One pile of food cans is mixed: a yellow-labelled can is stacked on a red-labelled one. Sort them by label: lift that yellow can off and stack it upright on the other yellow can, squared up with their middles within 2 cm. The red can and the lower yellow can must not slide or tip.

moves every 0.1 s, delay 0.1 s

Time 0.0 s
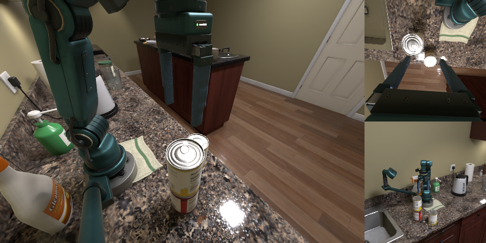C538 R499534305500600500443500582080

hold
R501501497
R501503492
R503508483
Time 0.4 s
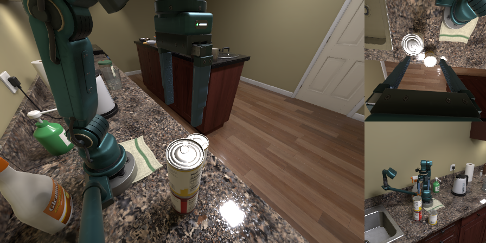C538 R499534305500600500443500582080

R504513474
R505518471
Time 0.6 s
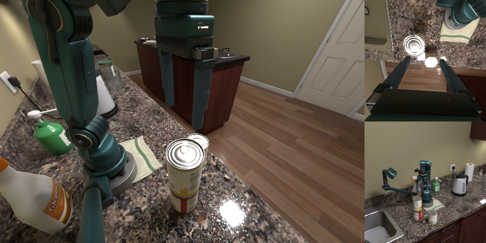C538 R500535302500600500443500582080

R504522473
R502522481
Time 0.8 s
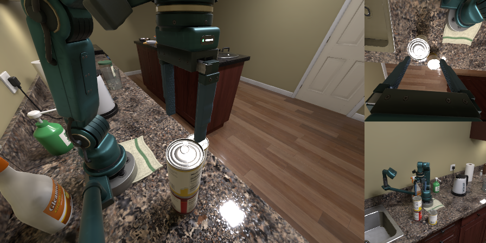C538 R501538297500600500443500582080

R501519489
R501512495
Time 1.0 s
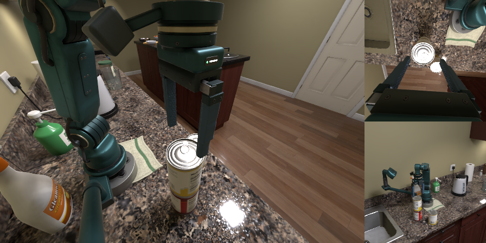C538 R501542293500600500443500582080

hold
hold
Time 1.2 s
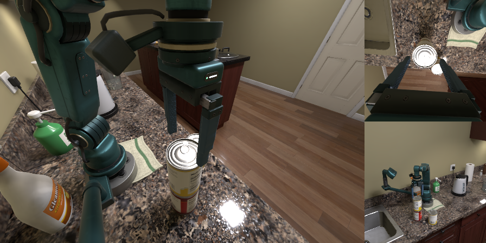C538 R501545292500600500443500582080

hold
R500505500
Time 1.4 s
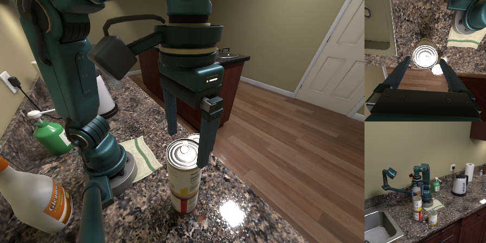C538 R501545292500600500443500582080

R500512500
R500521500
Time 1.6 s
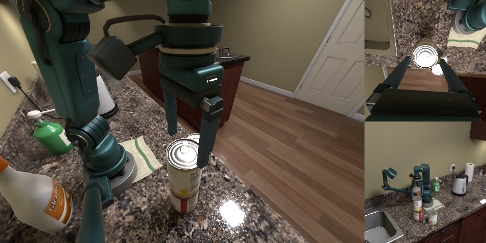C538 R501545292500600500443500582080

R500528500
R500530500
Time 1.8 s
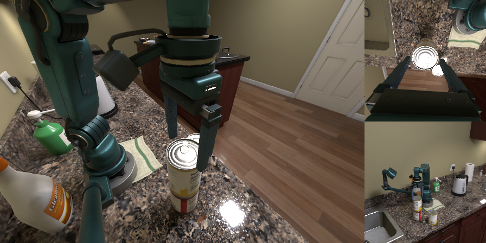C538 R501549292500600500443500582080

R499528500
R499521500
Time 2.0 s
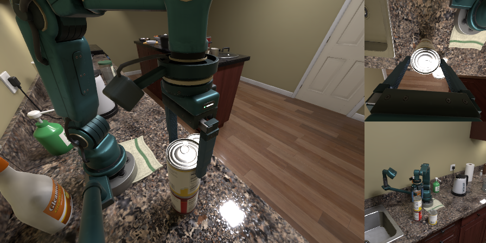C538 R501554292500600500443500582080

R500515500
R500508500
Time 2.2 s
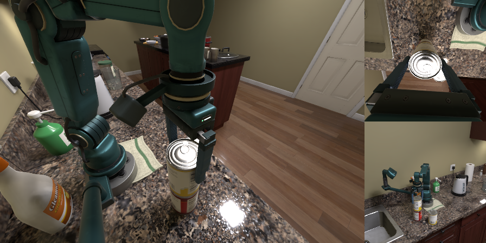C538 R501558292500600500443500582080

hold
hold
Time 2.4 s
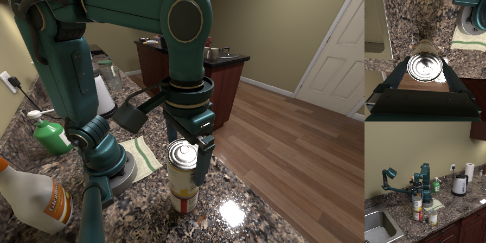C538 R501560292500600500443500582080

hold
R500500500500500500460
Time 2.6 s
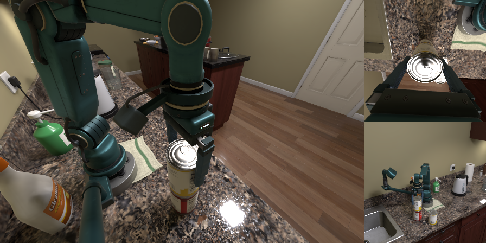C538 R501560292500600500443500582080

R500500500500500500460
R500500500500500500490
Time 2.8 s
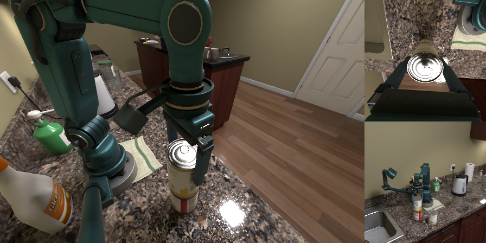C538 R501560292500600500443500582074

R500500500500500500490
R500498500500500500490
R500496500
R500490500
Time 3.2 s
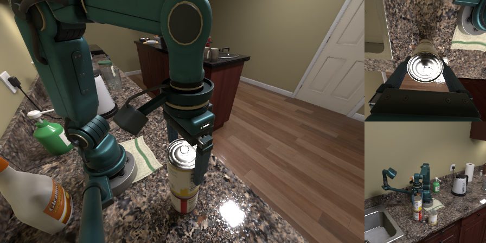C538 R501560292500600500443500582074

R500483500
R500480500
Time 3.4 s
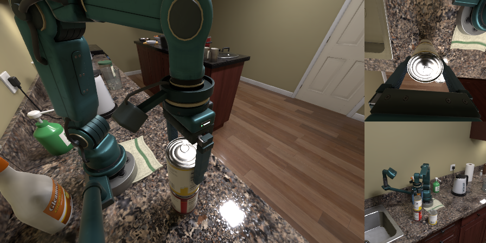C538 R501559292500600500443500582074

R500481500
R500486500
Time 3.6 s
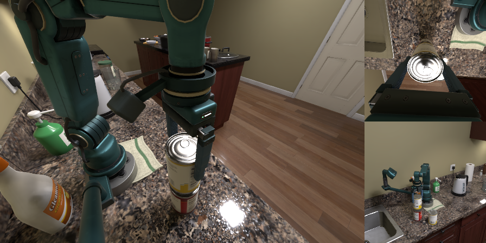C538 R501555292500600500443500582074

hold
hold
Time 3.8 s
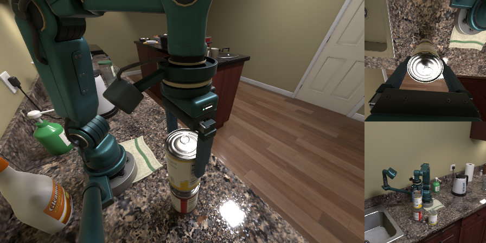C538 R501553292500600500443500582074

hold
R501500501
R501502502
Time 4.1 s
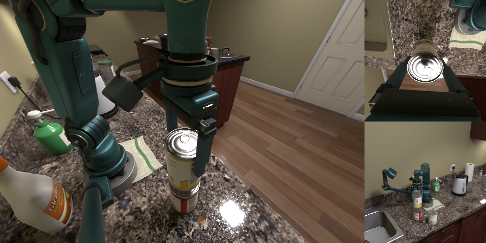C538 R501553292500600500443500582074

R501504502
R501505501
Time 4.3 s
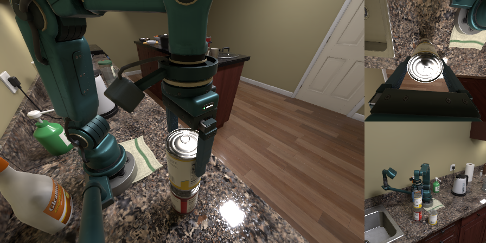C538 R502553292500600500443500582074

hold
hold
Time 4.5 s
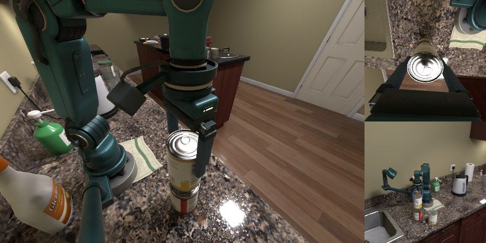C538 R502554293500600500443500582074

hold
hold
R499503500
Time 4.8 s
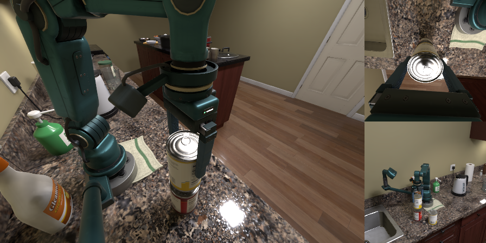C538 R502555293500600500443500582074

R499507500
R499511500
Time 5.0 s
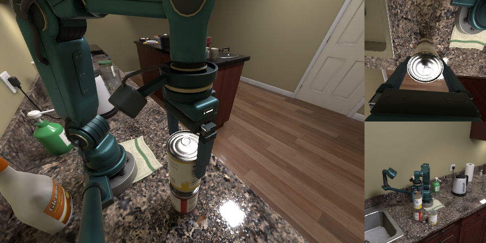C538 R502555293500600500443500582074

R500512500
R500510500
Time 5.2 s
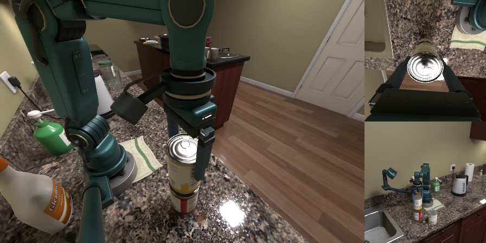C538 R502558293500600500443500582074

R500507500
hold
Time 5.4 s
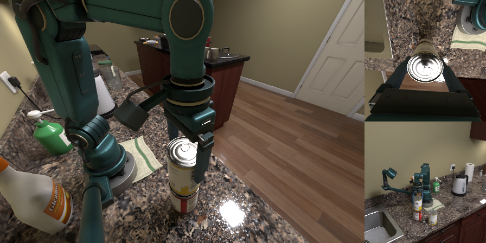C538 R502560293500600500443500582074

hold
hold
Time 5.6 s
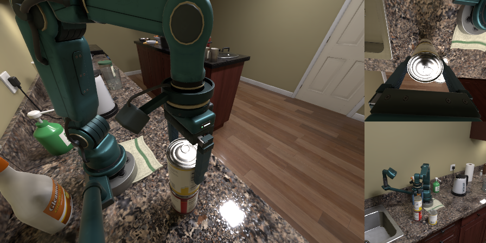C538 R502560293500600500443500582074

R500501500500500500510
hold
hold
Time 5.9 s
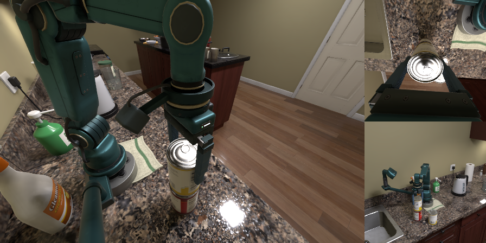C538 R502560293500600500443500582080

hold
R500499500
R500495500
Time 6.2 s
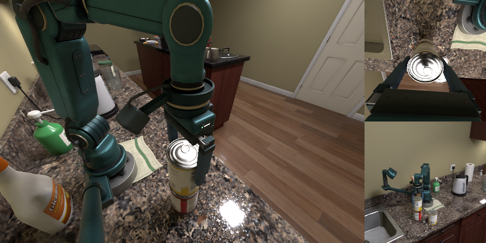C538 R502560293500600500443500582080

R500489500
R500478500
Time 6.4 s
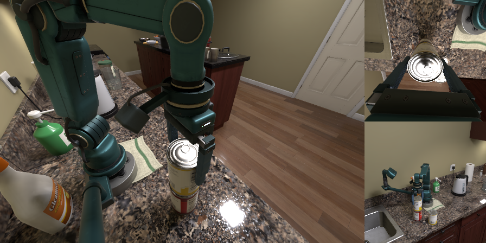C538 R502559293500600500443500582080

R500467500
R500456500
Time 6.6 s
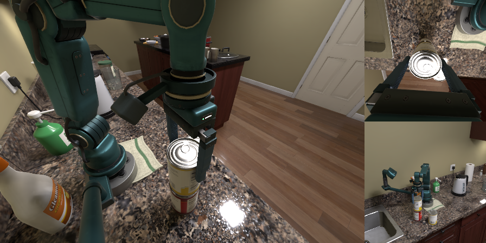C538 R502556293500600500443500582080

R500451500
R500457500
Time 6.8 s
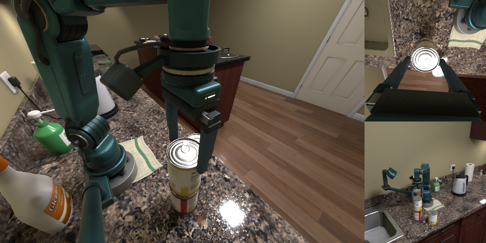C538 R502548293500600500443500582080

R500468500
R500482500
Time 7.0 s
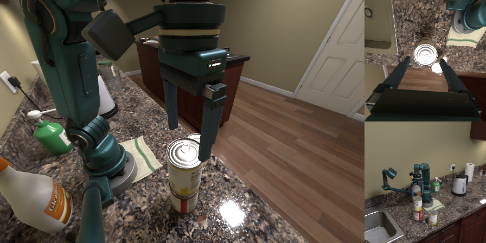C538 R502540293500600500443500582080

hold
hold
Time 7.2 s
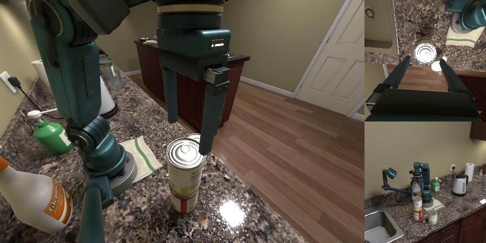C538 R502537293500600500443500582080

hold
hold
R500506501
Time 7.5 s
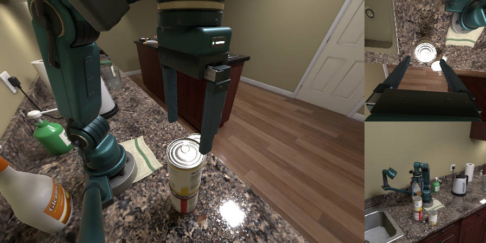C538 R502537293500600500443500582080

R500513501
R500523501
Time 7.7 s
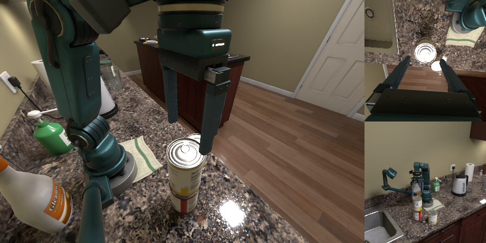C538 R502538293500600500443500582080

R500530500
R500534500
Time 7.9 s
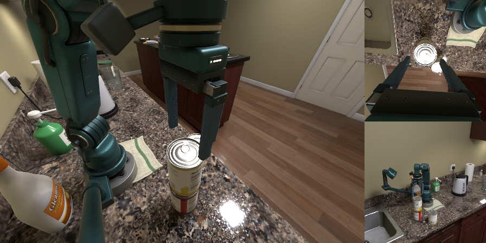C538 R502542293500600500443500582080

R499535500
R499533500
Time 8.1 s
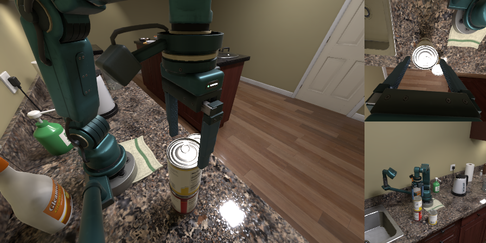C538 R502548293500600500443500582080

R499531500
R500524500
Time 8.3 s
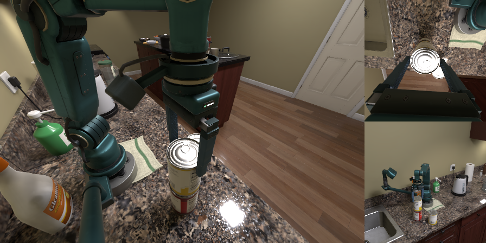C538 R502554293500600500443500582080

R500517500
hold
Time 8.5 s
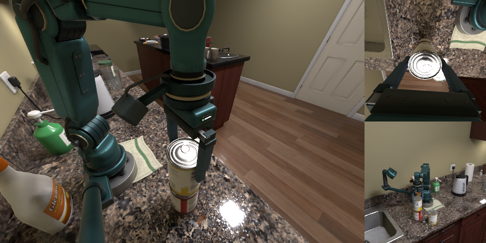C538 R502558293500600500443500582080

hold
R500501500
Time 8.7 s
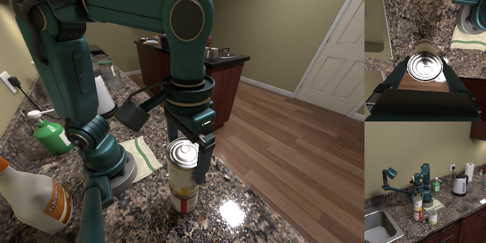C538 R502560293500600500443500582080

hold
R500500500500500500460
R500500500500500500460
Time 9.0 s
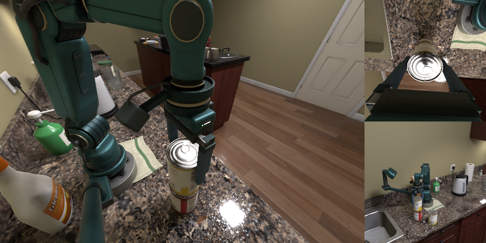C538 R502560293500600500443500582080

R500500500500500500490
R500500500500500500490
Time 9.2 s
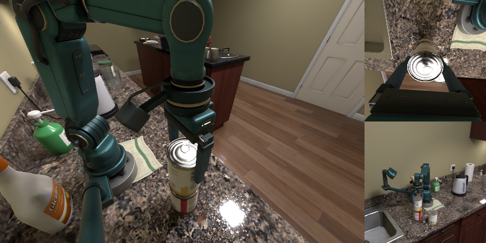C538 R502560293500600500443500582074

R500498500500500500490
R500495500
R500490500
R500483500
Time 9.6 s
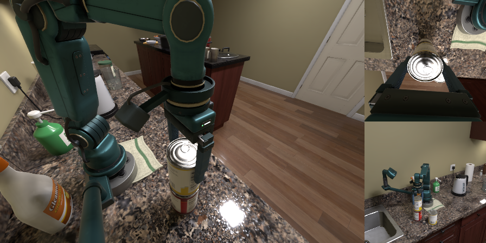C538 R502559293500600500443500582074

R500480500
R500481500
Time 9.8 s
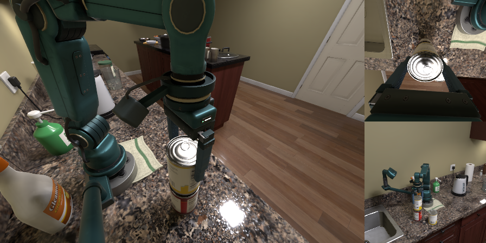C538 R502557293500600500443500582074

R500486500
hold
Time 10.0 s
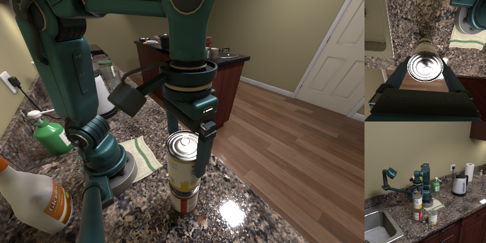C538 R502554293500600500443500582074

hold
hold
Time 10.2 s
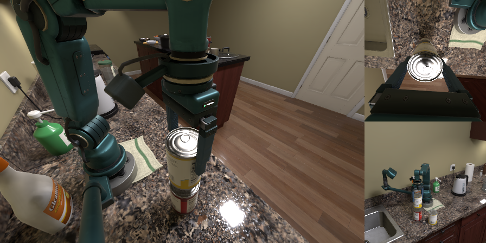C538 R502552293500600500443500582074

hold
R502499506
R505499514
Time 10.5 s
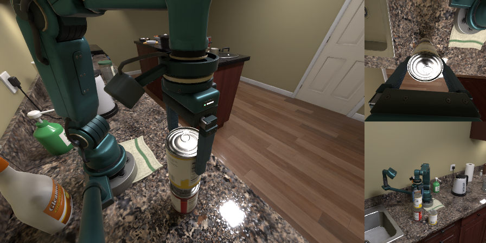C538 R502552293500600500443500582074

R509499528
R513498540
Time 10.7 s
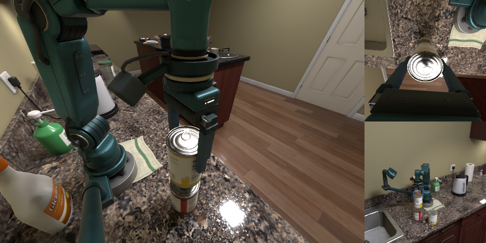C538 R502552294500600500443500582074

R517498552
R519499559
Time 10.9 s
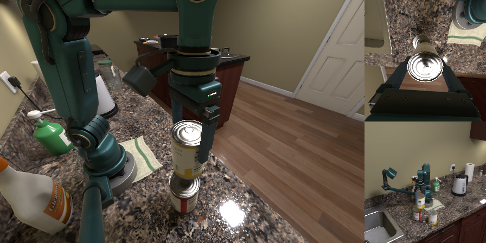C538 R504552300500600499443501582074

R519500557
R517501551
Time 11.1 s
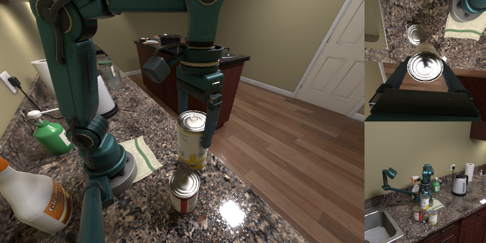C538 R508552310500600499443501582074

R512504537
R508505524
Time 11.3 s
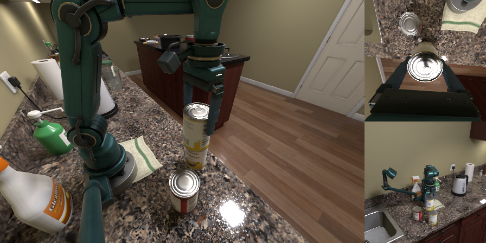C538 R511552319500600499443501582074

R504505512
hold
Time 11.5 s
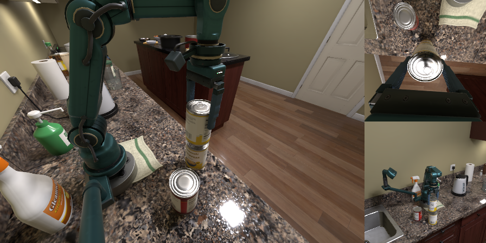C538 R512553324500600499443500582074

hold
hold
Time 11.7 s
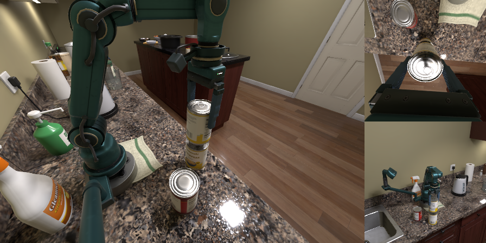C538 R513554326500600500443500582074

hold
R500503500
R500507500
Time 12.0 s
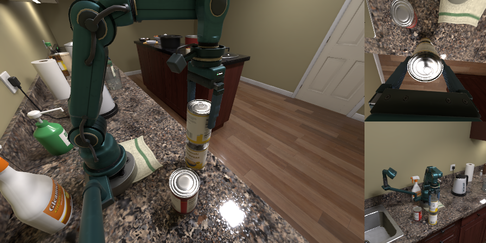C538 R513554326500600500443500582074

R500511500
R500512500
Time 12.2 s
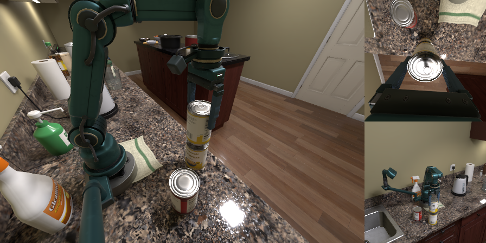C538 R513555326500600500443500582074

R500510500
R500507500
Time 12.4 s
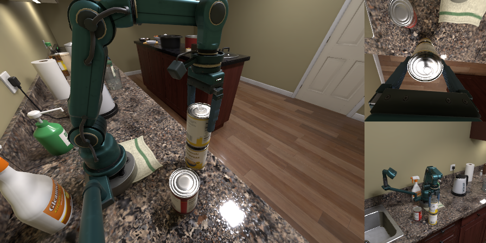C538 R513558326500600500443500582074

hold
hold
